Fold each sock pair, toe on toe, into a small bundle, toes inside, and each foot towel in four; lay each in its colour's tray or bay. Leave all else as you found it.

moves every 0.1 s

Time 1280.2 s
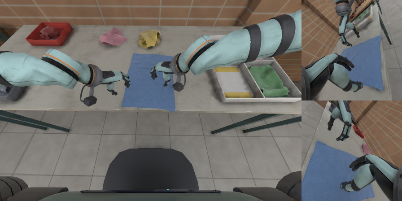C563 R508583322496600504426494567045t513511605i518568605m503568605e593510290 L467584312504600503426506433044t512489604i518433605m503433605e379525276 E500549

hold
R506507491500501500500 L503504497
R511515483 L505511496500499500500i500499500m500499500
R512517482500502500500 L506513497
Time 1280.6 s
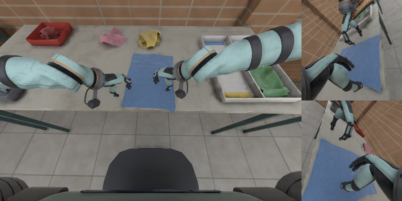C563 R511588317496600504427494568045t513511605i518568605m503568605e596513289 L469588311504600503426505432044t512489604i518432605m503432605e379527277 E500549

R511516482500502500500 L505512497500499501500
R510515482500501500500 L505512497500498501500
R509515482500502500500 L505513497500498500500
R509516482 L504513498500498500500
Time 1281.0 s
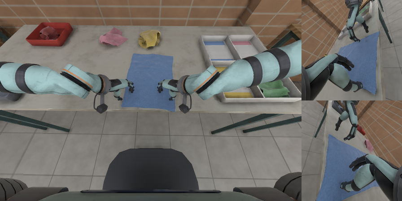C563 R515596310496600504429494570045t513511605i518568605m503568605e600520289 L471594310504600503428505431045t512489604i518432605m503432605e381531281 E500549

R509517483500501500500 L503511498
R506515488 L503506498
R503512493
R502511495 L500499499
